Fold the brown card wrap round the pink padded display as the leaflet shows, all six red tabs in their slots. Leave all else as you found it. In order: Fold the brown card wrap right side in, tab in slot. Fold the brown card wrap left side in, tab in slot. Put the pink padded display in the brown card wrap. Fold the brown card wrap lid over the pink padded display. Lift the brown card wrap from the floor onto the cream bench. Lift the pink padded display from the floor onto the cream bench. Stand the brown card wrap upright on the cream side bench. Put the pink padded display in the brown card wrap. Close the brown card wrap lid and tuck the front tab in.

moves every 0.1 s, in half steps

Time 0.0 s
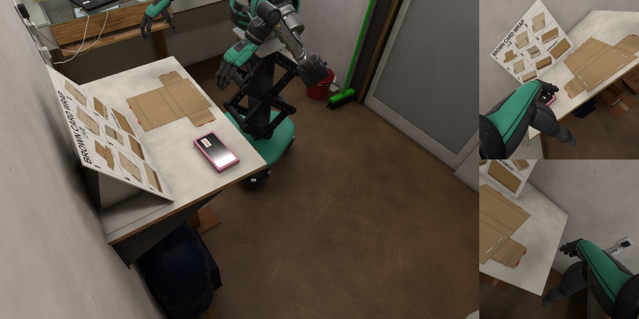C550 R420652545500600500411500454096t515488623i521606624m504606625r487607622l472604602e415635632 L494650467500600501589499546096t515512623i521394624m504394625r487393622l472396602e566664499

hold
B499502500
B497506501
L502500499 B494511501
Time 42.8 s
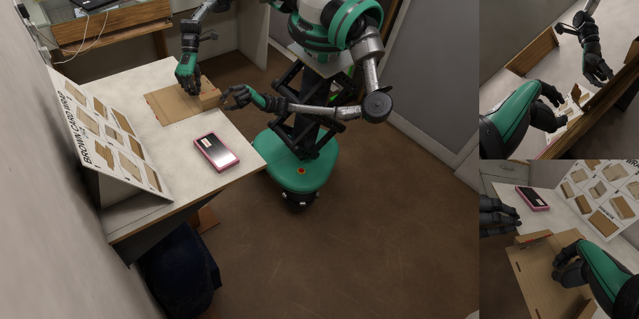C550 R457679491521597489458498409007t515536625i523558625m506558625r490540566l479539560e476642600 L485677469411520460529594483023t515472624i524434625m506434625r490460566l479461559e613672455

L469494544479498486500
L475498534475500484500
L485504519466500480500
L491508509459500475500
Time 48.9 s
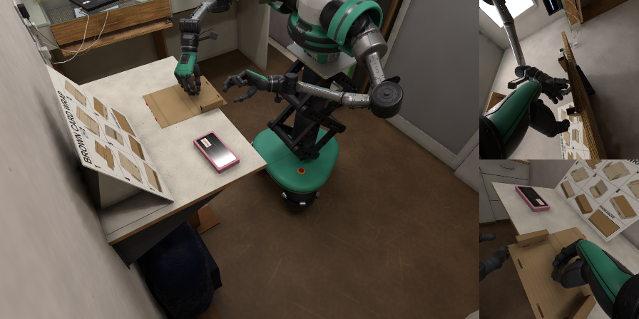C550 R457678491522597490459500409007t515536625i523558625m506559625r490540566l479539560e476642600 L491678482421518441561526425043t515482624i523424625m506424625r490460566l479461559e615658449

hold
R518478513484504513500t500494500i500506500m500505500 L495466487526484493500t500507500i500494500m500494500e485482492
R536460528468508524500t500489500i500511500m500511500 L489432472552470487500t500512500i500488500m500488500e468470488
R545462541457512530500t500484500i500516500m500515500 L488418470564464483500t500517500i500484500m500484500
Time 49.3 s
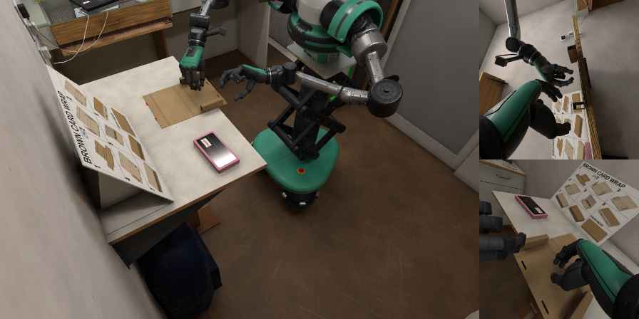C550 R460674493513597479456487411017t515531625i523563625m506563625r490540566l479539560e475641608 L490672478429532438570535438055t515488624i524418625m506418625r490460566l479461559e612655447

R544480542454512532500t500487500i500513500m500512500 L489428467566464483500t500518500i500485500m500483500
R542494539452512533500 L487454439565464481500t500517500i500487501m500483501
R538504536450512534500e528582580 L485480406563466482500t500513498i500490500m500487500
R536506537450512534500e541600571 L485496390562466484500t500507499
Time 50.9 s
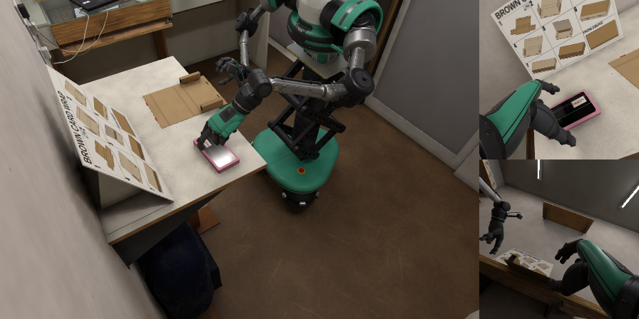C550 R479681515442500419500400500043t515518625i523576625m506575625r490540567l479539560e507690638 L481669417488598517583500556096t515512623i524396625m507394625r490460566l479461559e585645447

R501504502
R498500501500500500500 L500500500500500500500
L502498499
hold
hold
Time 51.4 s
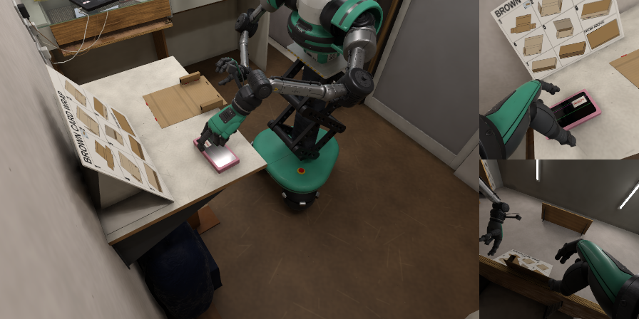C550 R478681515442500419500400500043t515518625i523576625m506575625r490540567l479539560e507690638 L481669416488598518583500556096t515512623i524396625m507394625r490460566l479461559e584645448

hold
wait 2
R503500501
L500498500
hold
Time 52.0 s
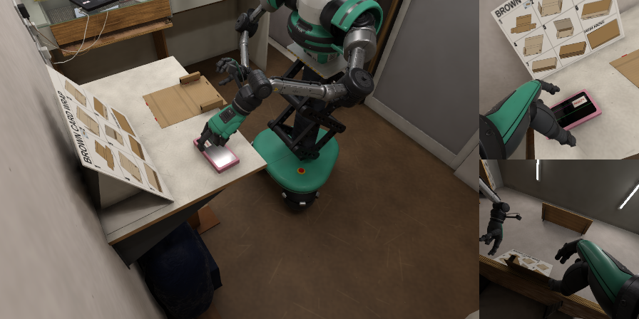C550 R479681516442500419500400500043t515518625i523576625m506575625r490540567l479539560e507690638 L481669416488598517583500556096t515512623i524396625m507394625r490460566l479461559e584645447

R501498502
hold
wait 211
L497520499500498500500t500498501i501500500m500502500
L495540498i501500500
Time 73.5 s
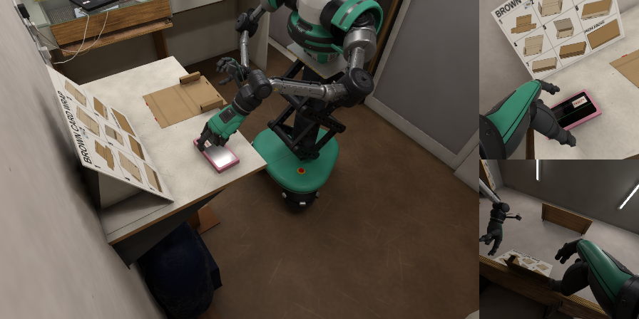C550 R479681516442500419500400500043t515518625i523576625m506575625r490540567l479539560e507690638 L481670416488598517583500557096t515512623i524396625m507394625r490460566l479461559e584645448

L495548498500498500500i500499500
L497542499i499499499
L498534501i499499500
L500524500e506502499
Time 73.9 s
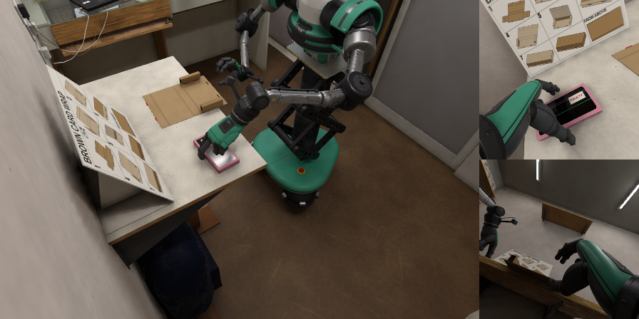C550 R479681516442500419500400500043t515518625i523576625m506575625r490540567l479539560e507690638 L480678416488598517582500557096t515510624i524396625m507396625r490460566l479461559e585649448

L501512502
hold
L500500500
R500500500 L500500500
Lt500498501i500504501m500504501
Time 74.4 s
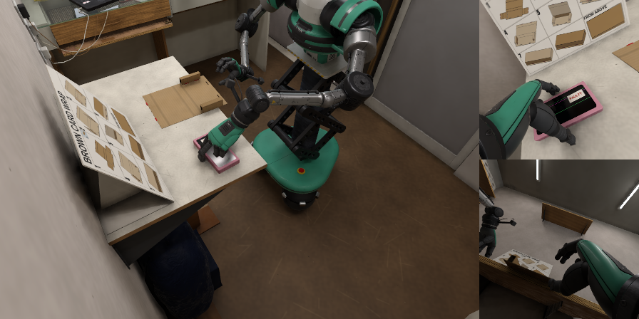C550 R479681516442500419500400500043t515518625i523576625m506575625r490540567l479539560e507690638 L480681416488598517582500557096t515510624i523396625m507396625r490460566l479461559e586648448

Lt500493501i500510501m500509501
Lt500488500i500513500m500512500
Lt500488500i500510499m500511499
Lt500493499i500509500m500511500
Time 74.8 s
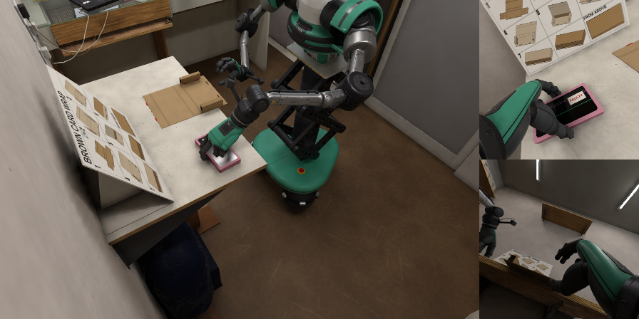C550 R479681516442500419500400500043t515518625i523576625m506575625r490540567l479539560e507690638 L480681416488598517582500557076t515499625i523408625m506408625r490460566l479461559e586648448

Lt500505499i500501500m500501500
Lt500491502i500505501m500504500r500500499l500500499
Lt501475501i500509500m500508499r500500497l500500497
Lt502466499i499516500m499515498l501500497
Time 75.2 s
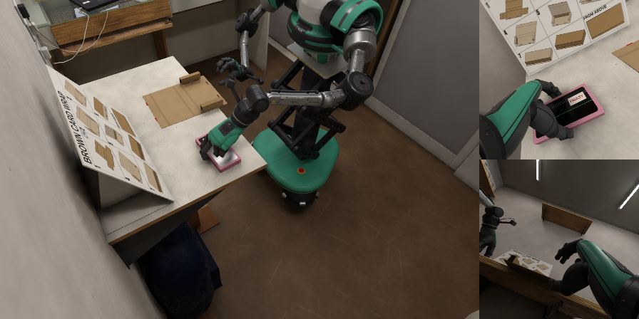C550 R479681516442500419500400500043t515518625i523576625m506575625r490540567l479539560e507690638 L480681416488598517582500557073t515499625i524411626m507410625r490460565l478461558e586649448

Lt502469499m499516498r500500497
Lt502469498i499518499m499517497r500500497l501499498
Ll501500498
Lt501469498r500500497l500500498
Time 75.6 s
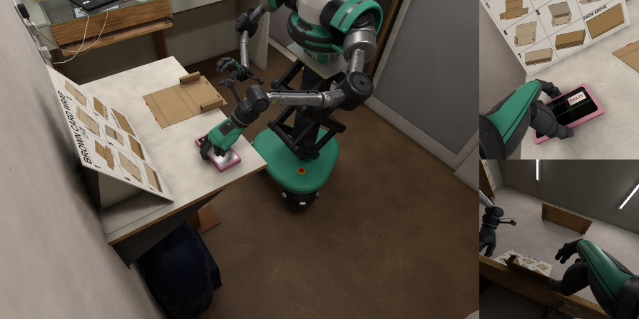C550 R479681516442500419500400500043t515518625i523576625m506575625r490540567l479539560e507690638 L480681416488598517582500557072t515499625i523412626m506411625r490460561l479460555e586648448

Li499517499m500515498r500500497l500500498
hold
L501492502r500499498l500499498
L498460505
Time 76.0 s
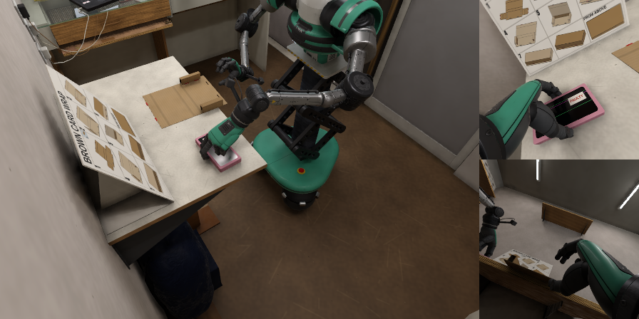C550 R479681516442500419500400500043t515518625i523576625m506575625r490540567l479539560e507690638 L480680416488598517582500557072t515499625i523412626m506411625r490460558l479460552e586648448

L497428515
L488436550r500499499l500499499
L482468580500502500500
L478494598499504498500
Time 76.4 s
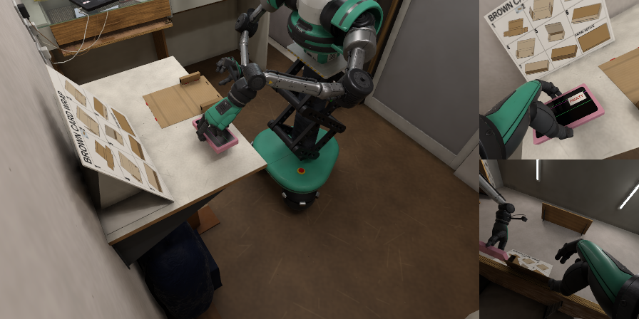C550 R479681516442500419500400500043t515518625i523576625m506575625r490540567l479539560e507690638 L478670428488598517582500557072t515499625i523412626m506411625r490459557l478459551e584646448

L477498599500504500500r499499499
L475500600500504500500e484502504
L475498600e481500506
L475498600500504500500e473502508
